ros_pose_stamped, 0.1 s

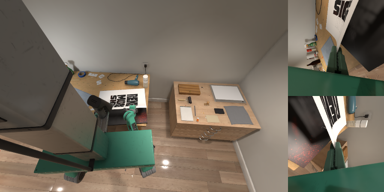R 509 -177 946, 78 -20 -60, 61 0 79, 2. L 510 195 946, 78 20 -60, -61 0 -79, 2. Base. Camera -170 -252 2040, 60 -2 -80, -6 -100 -2
right_pose: {position: {x: 0.5085, y: -0.1766, z: 0.9460}, orientation: {x: 0.663, y: 0.599, z: 0.247, w: 0.375}}
right_gripper: {position: 0.0016}
left_pose: {position: {x: 0.5099, y: 0.1946, z: 0.9458}, orientation: {x: -0.661, y: 0.601, z: -0.249, w: 0.375}}
left_gripper: {position: 0.0015}
base: {forward: 0.0000, left: 0.0000, turn_left: 0.000}

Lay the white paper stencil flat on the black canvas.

right_pose: {position: {x: 0.4823, y: -0.1760, z: 0.8978}, orientation: {x: 0.648, y: 0.576, z: 0.285, w: 0.410}}
right_gripper: {position: 0.0003}
left_pose: {position: {x: 0.4831, y: 0.1944, z: 0.8977}, orientation: {x: -0.645, y: 0.578, z: -0.287, w: 0.409}}
left_gripper: {position: 0.0000}
base: {forward: -0.0001, left: 0.0000, turn_left: 0.000}
